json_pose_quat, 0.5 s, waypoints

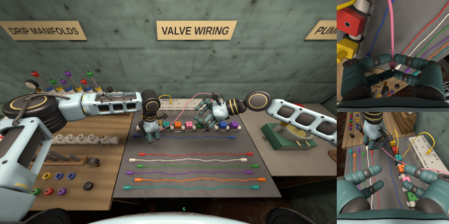R 443 -121 206, 19 78 -60, 97 -24 0, 38, tips 19 -27 112, 19 27 112, -19 27 112, -19 -27 112. L 408 94 87, -15 12 -98, -85 -52 6, 1, tips 18 8 108, 19 -9 108, -19 -6 108, -19 7 108. Base. Head 0 49. Camera 132 -1 592, 66 0 -75, 0 -100 0
{"right": {"position": [0.443, -0.121, 0.206], "rotation": [0.277, -0.704, -0.551, -0.352], "gripper": 0.038, "thumb": [0.019, -0.027, 0.112], "index": [0.019, 0.027, 0.112], "middle": [-0.019, 0.027, 0.112], "ring": [-0.019, -0.027, 0.112]}, "left": {"position": [0.408, 0.094, 0.087], "rotation": [0.018, -0.866, 0.491, 0.095], "gripper": 0.001, "thumb": [0.018, 0.008, 0.108], "index": [0.019, -0.009, 0.108], "middle": [-0.019, -0.006, 0.108], "ring": [-0.019, 0.007, 0.108]}, "base": [0.000, 0.000, 0.000], "head": [-0.001, 0.850]}

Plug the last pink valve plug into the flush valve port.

{"right": {"position": [0.450, -0.122, 0.229], "rotation": [0.385, -0.617, -0.489, -0.481], "gripper": 0.039, "thumb": [0.019, -0.028, 0.112]}, "left": {"position": [0.425, 0.039, 0.147], "rotation": [-0.191, -0.774, 0.594, -0.111], "gripper": 0.000, "thumb": [0.018, 0.006, 0.107], "index": [0.019, -0.007, 0.107], "middle": [-0.019, -0.003, 0.106], "ring": [-0.019, 0.004, 0.106]}}
